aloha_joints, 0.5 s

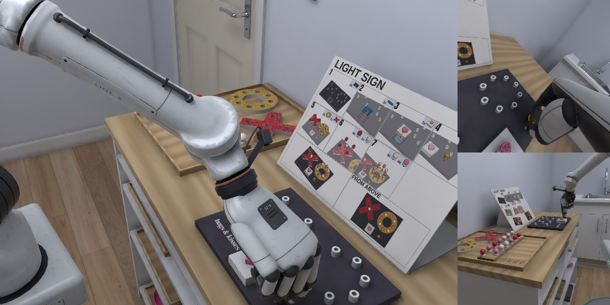R joints 42 2 121 -52 39 59, 415 -410 57, 0 0 -100, 17 -99 0, 7, tips 22 46 176, 22 86 178, 9 64 89, -14 60 80, -31 60 72. Torso joints 386. Base. Camera 51 -742 639, 51 67 -54, 79 -61 0
[0.738, 0.040, 2.106, -0.906, 0.674, 1.027, 0.05, 0.022, 0.046, 0.176, 0.022, 0.086, 0.178, 0.009, 0.064, 0.089, -0.014, 0.060, 0.080, -0.031, 0.060, 0.072, 0.386, 0.000, 0.000, 0.000]

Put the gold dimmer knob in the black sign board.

[0.737, 0.049, 2.110, -0.918, 0.664, 1.048, 0.00, 0.022, 0.054, 0.174, 0.023, 0.078, 0.176, 0.009, 0.064, 0.089, -0.015, 0.060, 0.080, -0.030, 0.060, 0.072, 0.386, 0.000, 0.000, 0.000]
